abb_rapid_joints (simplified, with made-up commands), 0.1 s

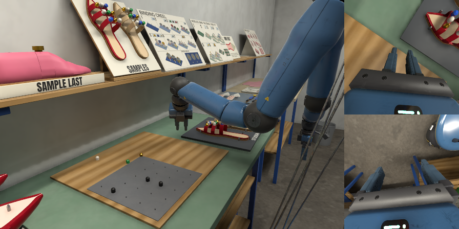R joints 86 0 70 0 -70 -86, 101 -539 647, 0 0 -100, 0 100 0, 94. L joints -11 17 90 23 -89 129, 572 34 898, 20 -43 -88, -91 -42 0, 25. Torso joints 712. Base. Camera 82 894 1243, 51 -81 -28, -85 -53 0
T_ROB_R: MoveAbsJ [86.2,0.1,69.9,0.0,-70.0,-86.2], v10, fine, tool0;
T_ROB_R: g_MoveTo 94.0;
T_ROB_L: MoveAbsJ [-10.7,16.8,89.7,22.9,-88.8,128.9], v10, fine, tool0;
T_ROB_L: g_MoveTo 25.5;
Set_torso [711.8];
Set_base [0.0,0.0,0.0];

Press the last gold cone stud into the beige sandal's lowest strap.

T_ROB_L: MoveAbsJ [-5.5,17.8,88.2,21.0,-89.9,128.0], v400, fine, tool0;
Set_base [0.1,0.1,0.0];
